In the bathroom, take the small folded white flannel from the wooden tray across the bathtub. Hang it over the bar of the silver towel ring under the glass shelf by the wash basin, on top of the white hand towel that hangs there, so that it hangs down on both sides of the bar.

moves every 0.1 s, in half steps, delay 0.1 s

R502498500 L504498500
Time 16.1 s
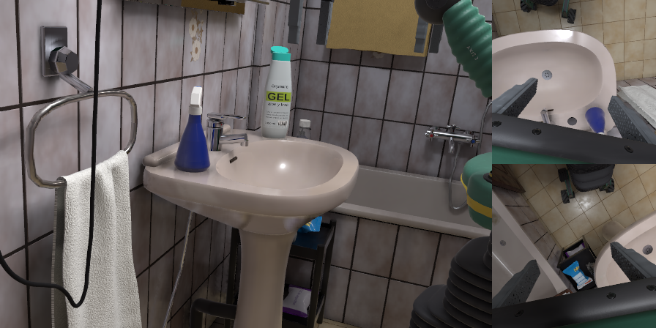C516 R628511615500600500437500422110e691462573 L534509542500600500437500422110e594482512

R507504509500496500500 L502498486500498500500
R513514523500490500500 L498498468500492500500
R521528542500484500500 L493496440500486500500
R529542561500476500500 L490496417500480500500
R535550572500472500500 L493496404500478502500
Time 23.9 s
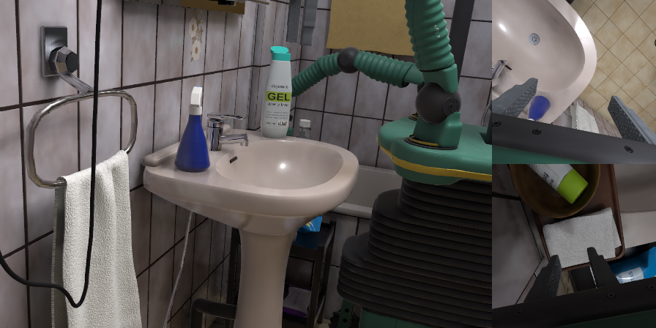C516 R539640741501600500594499466042e594529705 L528509529500600500516500401110e596467558

R494556503
R496540502
R498528502
R498514502
R500502500500500502500
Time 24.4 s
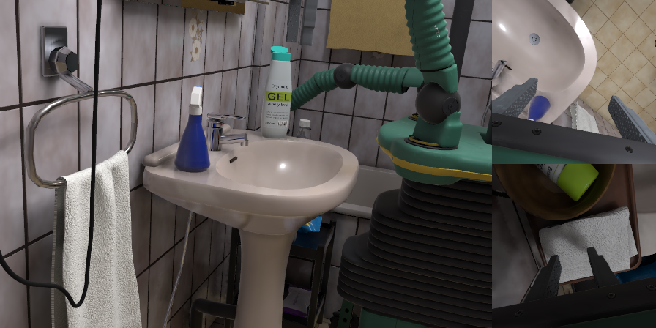C516 R538651741501600500594499466042e593540706 L528509530500600500516500401110e596467558

hold
hold
hold
R502502502
R500510502
R500514502
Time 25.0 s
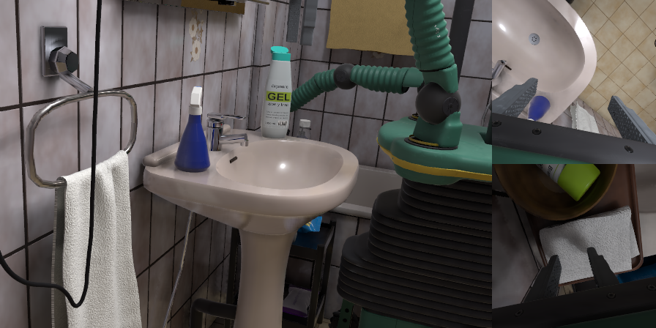C516 R538651741500600500594500466042e593540706 L528509529500600500516500401110e596467558

R500514502
R502512502
R500508502
R502506500
R502504500
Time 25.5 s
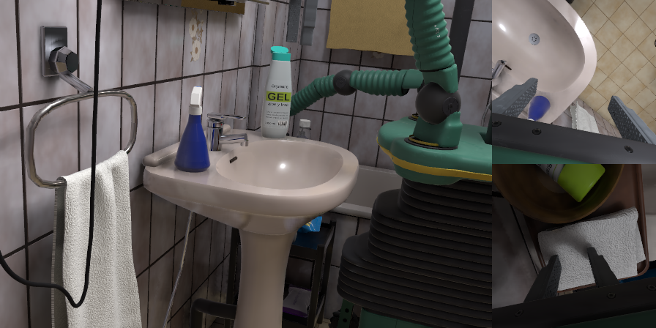C516 R538655742500600500594500466042e593545706 L528509530500600500516500401110e596467558

R502502500500500500493
hold
R502500498
R502504498
R502504500500500500493
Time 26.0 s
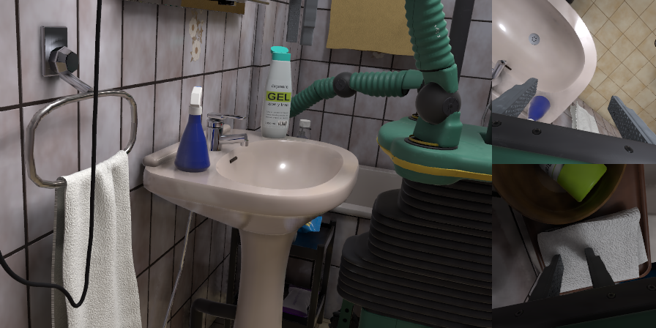C516 R538657742500600500594500466035e593547706 L528509530500600500516500401110e596467558

R502504500
R502504500
hold
hold
R502502500
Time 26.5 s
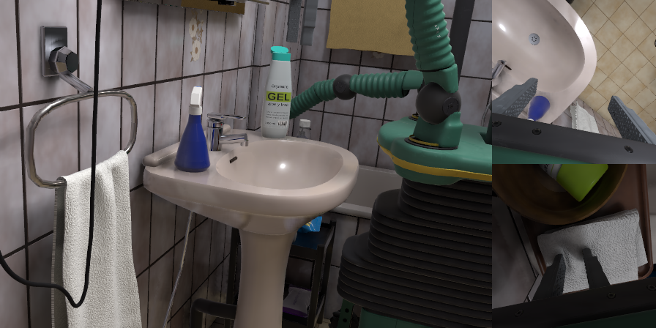C516 R538658742500600500594500466028e594549705 L528509529500600500516500401110e596467558

R502504500
hold
hold
R502504500
R502504500500500500493
hold
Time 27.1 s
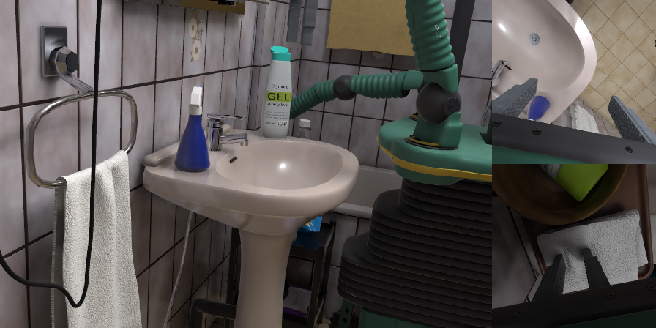C516 R538658742500600500594500466028e594550705 L528509529500600500516500401110e596467558

hold
hold
R502506498500500502492
hold
R504504500500500500500
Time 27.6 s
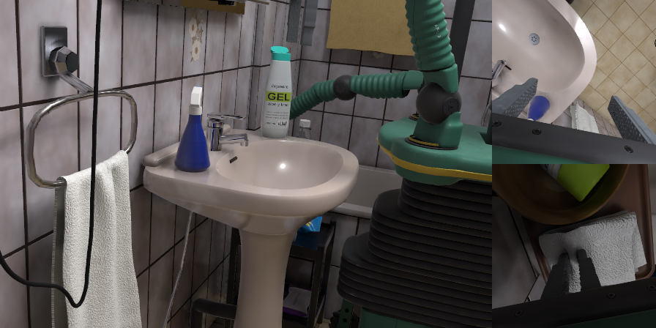C516 R538658742500600500594501466015e594549705 L528509529500600500516500401110e596467558

hold
R504504498500500500494
hold
hold
R504506500
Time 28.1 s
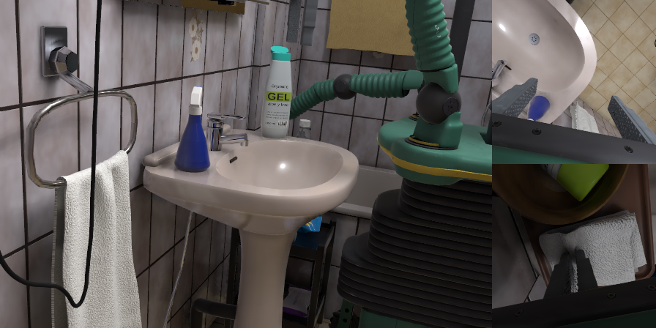C516 R538658742499600500594501466010e594549705 L528509529500600500516500401110e596467558

R504506500500500498495
R504504498500500498495
hold
R504506498
hold
hold
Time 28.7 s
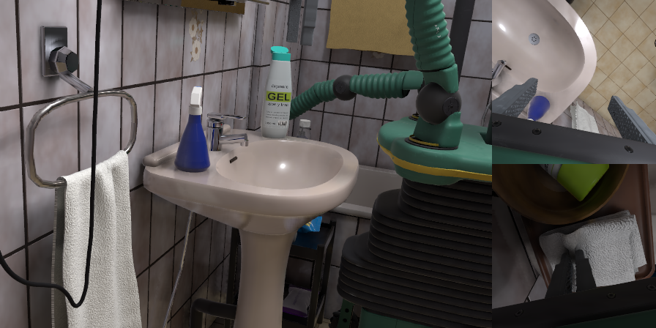C516 R538658742500600501594500466008e593550705 L528509529500600500516500401110e596467558

hold
R504506498498500500500
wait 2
R504484500
R506468497
R510446497
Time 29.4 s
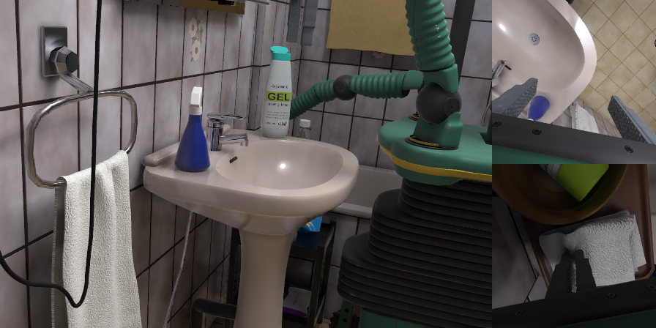C516 R538657742500600500594500466008e593548705 L528509529500600500516500401110e596467558

R512426497
R513414494
R517412490
R524412485
R532410480
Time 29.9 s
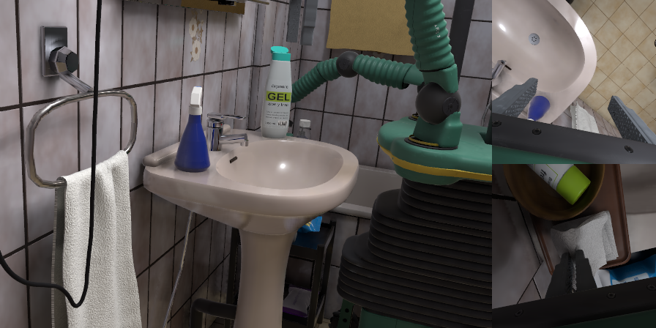C516 R541638741500600500594500466008e596521706 L528509530500600500516500401110e596467558

R539408475
R547406470
R551406468500498498500
R552404466
R552404466
